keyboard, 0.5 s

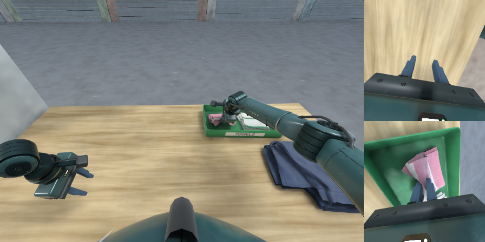R 226 514 593, 0 88 48, 3 -48 88, 11. L -309 461 209, 15 97 18, -1 18 -98, 42. Base. Head 0 42. Camera 1382, 0 67 74, 100 0 0

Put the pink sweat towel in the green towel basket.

R> a1 f26 s19 k5 x4
